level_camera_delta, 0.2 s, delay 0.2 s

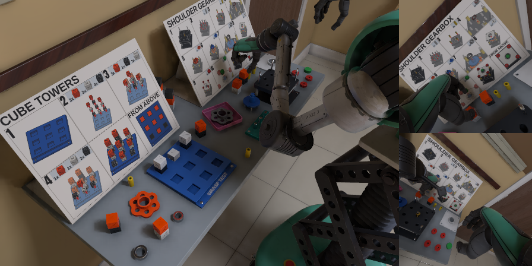R 415 485 987, -7 100 7, -74 -10 66, 40, tips 15 19 124, 21 74 125, 4 74 125, -12 75 122, -27 77 109. L 155 623 947, -12 99 8, 74 14 -65, 26, tips 15 -18 125, 15 -75 125, 6 -43 74, -10 -41 66, -21 -39 60. Camera 1519, 1 71 70, 100 -1 0

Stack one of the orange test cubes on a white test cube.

R500500500500500500501t500500500i500500500m500500500r500500500l500500500 L513516535501501499499t500500500i500500500m500500500l500500500
